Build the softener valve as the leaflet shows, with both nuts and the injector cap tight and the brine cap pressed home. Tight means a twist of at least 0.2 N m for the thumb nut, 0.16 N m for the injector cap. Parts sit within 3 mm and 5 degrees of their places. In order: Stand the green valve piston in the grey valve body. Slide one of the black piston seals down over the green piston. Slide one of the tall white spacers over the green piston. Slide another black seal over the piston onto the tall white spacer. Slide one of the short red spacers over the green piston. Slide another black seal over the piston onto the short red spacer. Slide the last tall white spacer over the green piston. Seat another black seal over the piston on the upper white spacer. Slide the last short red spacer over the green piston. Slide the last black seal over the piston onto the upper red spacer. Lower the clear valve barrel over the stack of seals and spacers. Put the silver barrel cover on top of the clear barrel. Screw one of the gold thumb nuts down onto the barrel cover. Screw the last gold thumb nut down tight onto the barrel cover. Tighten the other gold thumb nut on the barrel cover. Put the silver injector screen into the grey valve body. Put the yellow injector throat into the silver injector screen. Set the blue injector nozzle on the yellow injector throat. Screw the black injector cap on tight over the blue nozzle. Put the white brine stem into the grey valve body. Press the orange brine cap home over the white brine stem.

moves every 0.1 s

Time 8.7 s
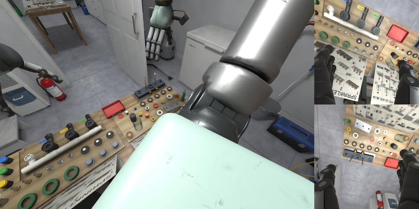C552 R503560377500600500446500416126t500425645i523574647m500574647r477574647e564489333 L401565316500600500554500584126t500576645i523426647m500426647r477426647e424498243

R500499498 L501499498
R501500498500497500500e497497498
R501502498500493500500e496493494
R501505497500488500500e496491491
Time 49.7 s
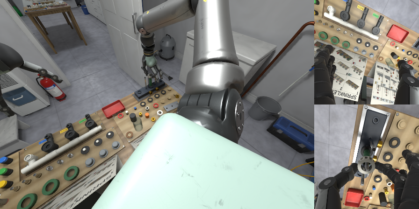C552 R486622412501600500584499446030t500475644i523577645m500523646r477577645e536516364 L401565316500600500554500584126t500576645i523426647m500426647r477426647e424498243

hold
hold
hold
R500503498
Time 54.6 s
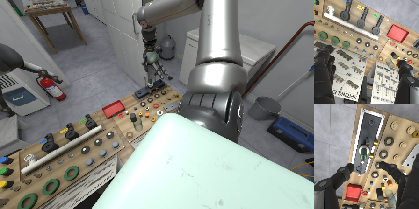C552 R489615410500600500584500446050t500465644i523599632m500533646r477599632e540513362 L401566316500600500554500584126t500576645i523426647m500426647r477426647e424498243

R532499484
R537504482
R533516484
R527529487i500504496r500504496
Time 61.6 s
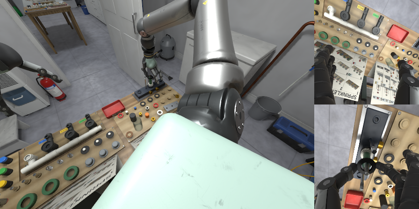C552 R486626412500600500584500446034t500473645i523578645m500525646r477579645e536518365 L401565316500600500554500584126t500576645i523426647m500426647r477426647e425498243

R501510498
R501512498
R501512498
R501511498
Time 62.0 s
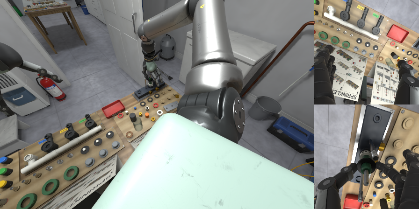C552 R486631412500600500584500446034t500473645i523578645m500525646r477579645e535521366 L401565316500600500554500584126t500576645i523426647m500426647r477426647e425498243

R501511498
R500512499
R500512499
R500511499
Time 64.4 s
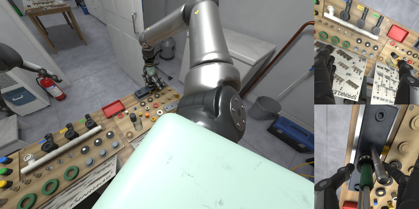C552 R486638412500600500584500446050t500466644i523600632m500533646r477601631e534524368 L401565316500600500554500584126t500576645i523426647m500426647r477426647e425497243

R501473499i500504497
R501464499r500504496
R501460499r500504496
R501460498i500501499r500504496e502486494
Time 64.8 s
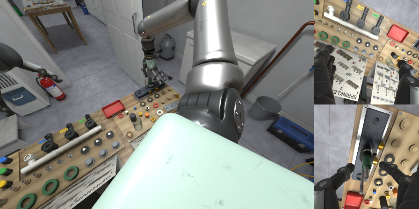C552 R486625412500600500584500446050t500466644i523603629m500533646r477599632e537518365 L401565316500600500554500584126t500576645i523426647m500426647r477426647e425497243

R500467498
R500476499
R500485499
R500493498
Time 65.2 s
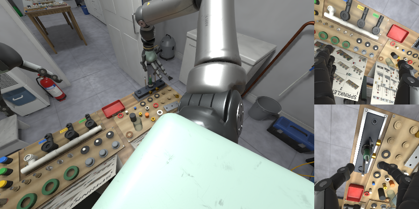C552 R486614412500600500584500446050t500466644i523603629m500533646r477598633e538513363 L401565316500600500554500584126t500576645i523426647m500426647r477426647e425498243

Rr500504496
hold
hold
R506499490t500501500m500498500
R512498480t500504500i500497502m500493499r500503497
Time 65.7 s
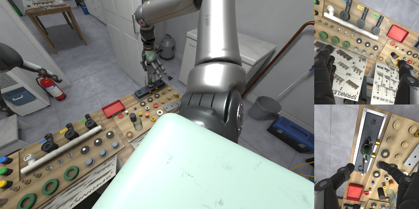C552 R487614411500600500584500446050t500466644i523603629m500533646r477598633e540513363 L401565316500600500554500584126t500576645i523426647m500426647r477426647e425498243

R517498471t500501500i500499500m500499500r500505496
R519499466i500501499
R516505464500499500500
R511512465499498500500i500501499
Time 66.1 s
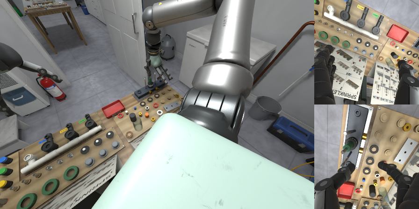C552 R494615398500600501585501447047t500467644i523603629m500531646r477601631e554516360 L401565316500600500554500584126t500576645i523426647m500426647r477426647e424498243

R505519466499498499500
R501523468500498499500
R501524468500497500500i500501500
R502524468500497500500
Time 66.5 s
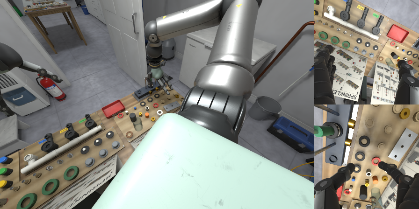C552 R495625383500600500586500450047t500467644i523602629m500532646r477602630e559522361 L401565316500600500554500584126t500576645i523426647m500426647r477426647e425498243

R502524468500497500500
R503527469500497500500
R501530476
R500533484500499500500
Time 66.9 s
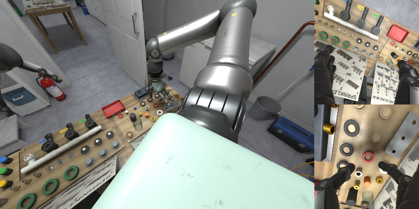C552 R496635373500600500588500453047t500467644i523603629m500532646r477602630e559528363 L401565316500600500554500584126t500576645i523426647m500426647r477426647e424498243

R500526492
R500517497
R500507499
hold
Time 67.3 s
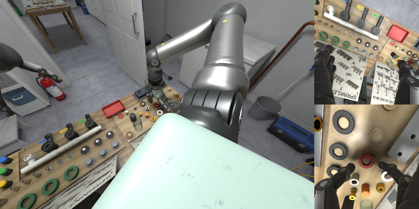C552 R496646370501600500588499453047t500467644i523603629m500532646r477602630e557533365 L401565316500600500554500584126t500576645i523426647m500426647r477426647e425498243

hold
hold
R501502499
R501505500
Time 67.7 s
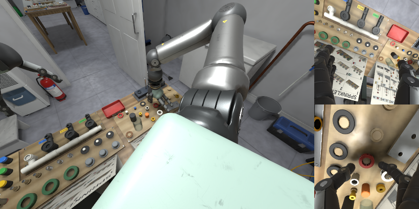C552 R495646370500600500588500453047t500467644i523603629m500532646r477602630e557533365 L401565316500600500554500584126t500576645i523426647m500426647r477426647e425498243

R501507500
R501508499
R501507499
R500504500
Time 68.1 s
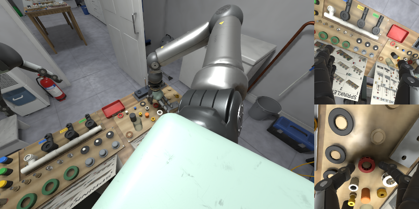C552 R496650370501600500589500453047t500467644i523603629m500532646r477602630e555534366 L401565316500600500554500584126t500576645i523426647m500426647r477426647e425498243

hold
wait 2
R501499498t500503500m500497500
Rt500506500m500494500
Rt500510500m500490500
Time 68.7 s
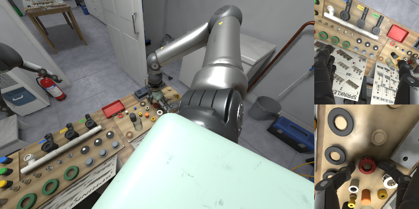C552 R496650370500600500588500453045t500468644i523603629m500531646r477602630e555534366 L401565316500600500554500584126t500576645i523426647m500426647r477426647e425498243

Rt500501500m500498500
Rt500505499i500498502m500493498r500499501
Rt500501500i500499500m500499500r500501499
Rt500504501m500496501
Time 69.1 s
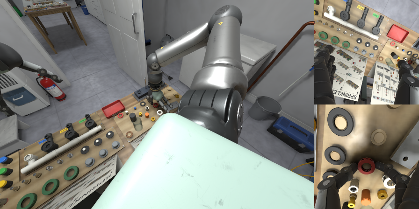C552 R496650370500600500588500453033t500473644i523602630m500524646r477601631e555534366 L401565316500600500554500584126t500576645i523426647m500426647r477426647e425498243

Rt500500501m500500501
Rt500503499i500501499m500494498r500500499
Rt500506498i500499500m500489496r500497503
Rt500507498i500496503m500488496r500494505
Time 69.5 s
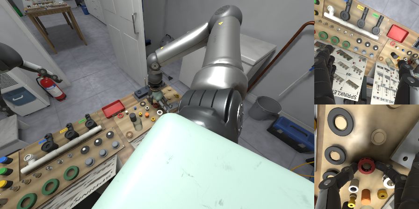C552 R496650370500600500588500453031t500474645i523598634m500523646r477599632e555534366 L401565316500600500554500584126t500576645i523426647m500426647r477426647e425498243

Rt500509498i500495504m500487497r500493505
R500498499i500496503r500493505
R500495499i500497502r500494505
R500493499i500497502m500487496r500493504
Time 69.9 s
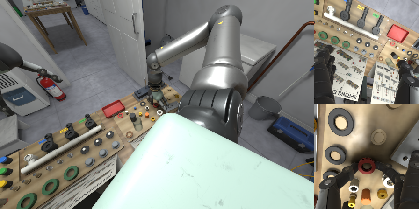C552 R495650370501600500588500453030t500475645i523591639m500523646r477592638e555534366 L401565316500600500554500584126t500576645i523426647m500426647r477426647e425498243

R501491499
R502490498r500498501
R500489498
R501490499e504501499
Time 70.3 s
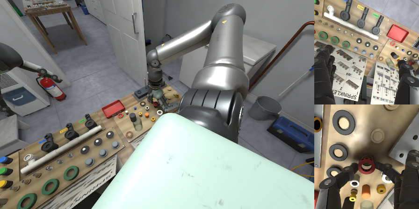C552 R495646370500600500588500453030t500475645i523587641m500523646r477583643e557533365 L401565316500600500554500584126t500576645i523426647m500426647r477426647e424498243

R501493499
R501496499
hold
hold
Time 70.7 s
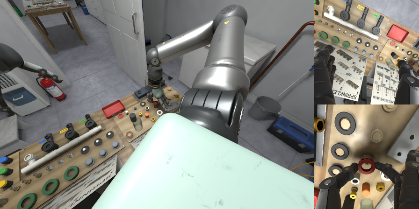C552 R496645370500600500588500453030t500475645i523587641m500523646r477584643e558534365 L401565316500600500554500584126t500576645i523426647m500426647r477426647e424498243

hold
R499490504
R498481511500501500500
R498475517500502500500
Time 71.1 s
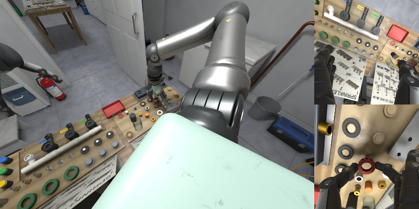C552 R495640374500600500588500452030t500475645i523587641m500523646r477584643e558532364 L401565316500600500554500584126t500576645i523426647m500426647r477426647e424498243

R498472520500503500500
R498469520500503500500
R498469520500502500500
R498470521500503500500
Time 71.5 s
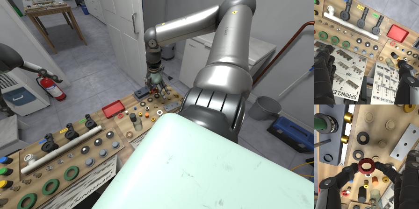C552 R494627384500600500586500449030t500475645i523587641m500523646r477584643e558526362 L401565316500600500554500584126t500576645i523426647m500426647r477426647e424498243

R498471522500503500500
R497474522500502500500
R495478523500502500500
R493485527
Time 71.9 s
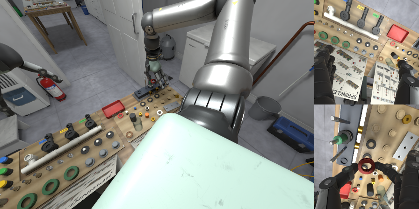C552 R492617393500600500584500446030t500475645i523587641m500523646r477584643e554519361 L401565316500600500554500584126t500576645i523426647m500426647r477426647e424498243

R490491531
R489495533
R489498531501500500500
R492509523
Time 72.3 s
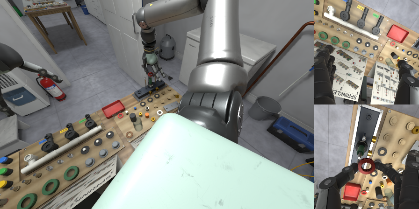C552 R487616409500600500584499446030t500475645i523587641m500523646r477584643e542515363 L401565316500600500554500584126t500576645i523426647m500426647r477426647e424498243

R495520515
R499521507
R501515502
R502508499
